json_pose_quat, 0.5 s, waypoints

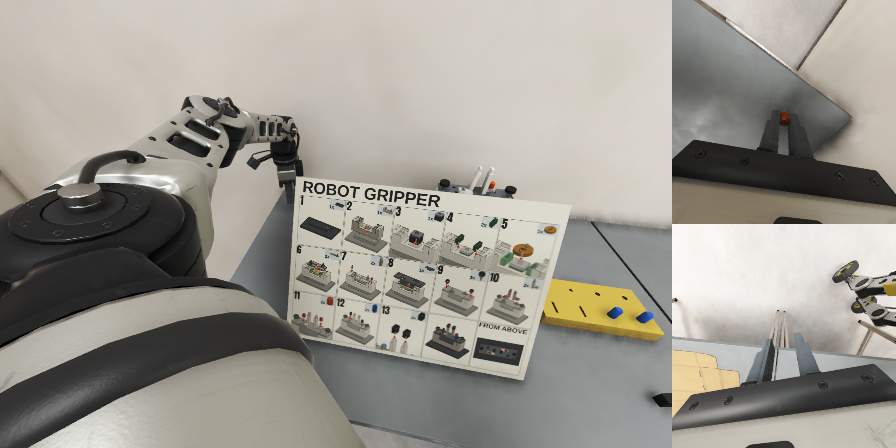R 460 -421 232, 0 0 -100, -88 48 0, 28. L 385 667 33, 0 0 -100, 46 89 0, 13. Base. Head 52 41. Camera 92 67 503, 46 59 -66, 79 -61 0
{"right": {"position": [0.460, -0.421, 0.232], "rotation": [0.000, 0.510, -0.860, -0.001], "gripper": 0.028}, "left": {"position": [0.385, 0.667, 0.033], "rotation": [0.000, -0.235, -0.972, 0.000], "gripper": 0.013}, "base": [0.000, 0.000, 0.000], "head": [0.910, 0.722]}

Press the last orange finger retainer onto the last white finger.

{"left": {"position": [0.396, 0.647, 0.154], "rotation": [0.000, -0.235, -0.972, 0.001], "gripper": 0.000}, "head": [0.908, 0.722]}
